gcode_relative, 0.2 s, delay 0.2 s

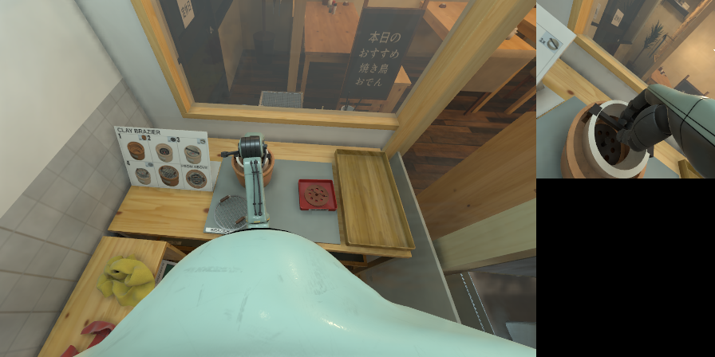R 678 4 193, 13 0 -99, 99 -12 12, 4, tips 20 44 148, 30 68 150, 9 67 150, -13 52 67. Camera 100 -7 876, 55 -6 -84, -10 -99 0

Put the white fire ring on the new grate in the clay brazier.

G91 G1 X2.9 Y-0.3 Z-2.6 A0.2 B2.0 C0.0 S0.0
